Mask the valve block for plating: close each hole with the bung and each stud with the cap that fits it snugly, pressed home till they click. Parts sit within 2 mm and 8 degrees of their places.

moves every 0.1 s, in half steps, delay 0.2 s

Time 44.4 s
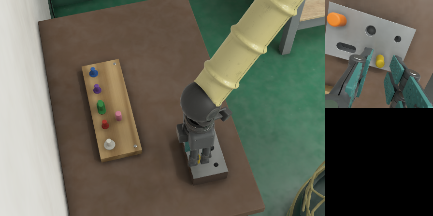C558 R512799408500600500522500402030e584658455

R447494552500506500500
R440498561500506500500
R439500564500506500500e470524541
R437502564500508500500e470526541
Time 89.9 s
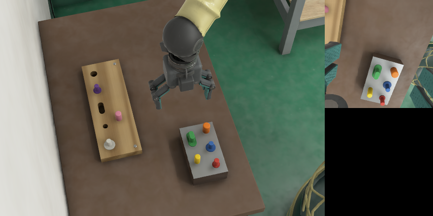C558 R503782437500600500598500522112e578668513

done
